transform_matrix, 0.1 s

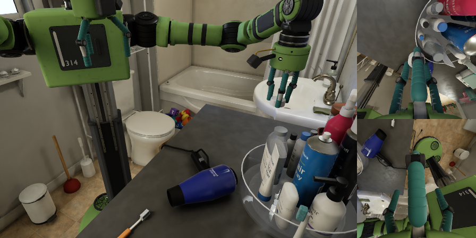R 343 67 366, 0 0 -100, 0 -100 0, 102. L 438 507 242, -1 0 -100, 92 40 -1, 37. Camera 896 98 515, -83 23 -52, 27 96 -1
right matrix: 1.000 -0.001 0.001 0.343 -0.001 -1.000 0.000 0.067 0.001 0.000 -1.000 0.366; gripper: 0.102
left matrix: -0.401 0.916 -0.008 0.438 0.916 0.401 -0.003 0.507 0.000 -0.008 -1.000 0.242; gripper: 0.037

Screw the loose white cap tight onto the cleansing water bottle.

right matrix: 1.000 0.000 0.000 0.343 0.000 -1.000 0.000 0.068 0.000 0.000 -1.000 0.366
left matrix: -0.532 0.846 0.001 0.483 0.846 0.532 -0.001 0.489 -0.002 0.000 -1.000 0.248; gripper: 0.000
